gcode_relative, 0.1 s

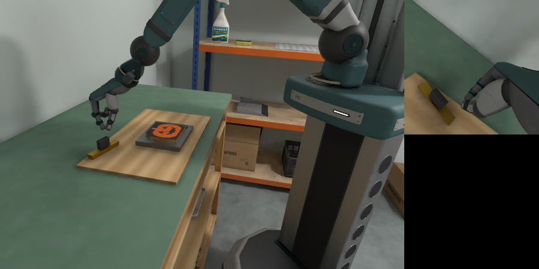R 615 -282 65, 8 13 -99, 76 -65 -2, 0, tips 15 39 124, 16 54 125, 6 44 74. Base. Camera 741 448 378, -47 -77 -42, -86 50 5

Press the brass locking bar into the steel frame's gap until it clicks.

G91 G1 X2.4 Y0.4 Z-4.1 A0.3 B-0.1 C0.1 S0.1
M100 (thumb) -1.0 -8.9 3.3
M100 (index) -1.1 8.6 3.3
M100 (middle) -0.3 -0.1 4.3
